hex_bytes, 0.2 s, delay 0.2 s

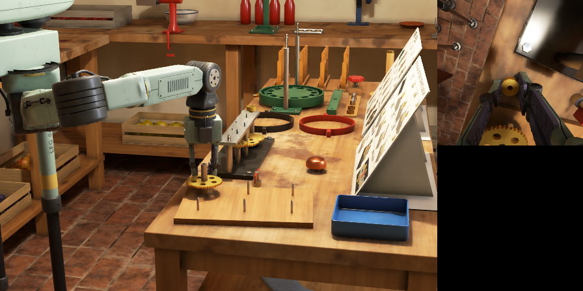R -44 582 1647, 0 100 0, 99 0 17, 27. Base. Camera 603, 0 29 96, 100 1 0

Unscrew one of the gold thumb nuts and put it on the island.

800800800800800800A66800800800
